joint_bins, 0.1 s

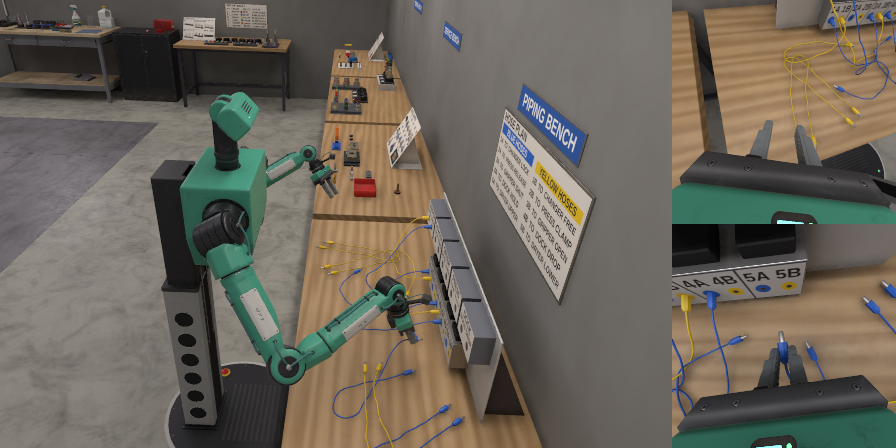R joints 31 28 -31 101 29 -90 28, 651 -228 105, 42 3 -91, 9 -100 0, 14. L joints -26 41 52 120 78 -89 -32, 383 554 219, 55 -27 -79, -44 -90 0, 33. Torso joints 733. Base. Camera 387 -1402 1184, 1 87 -50, 100 1 3

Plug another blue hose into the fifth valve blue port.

133 121 125 115 123 132 130 0 128 128 128 128 128 128 128 76 128 128 128 128
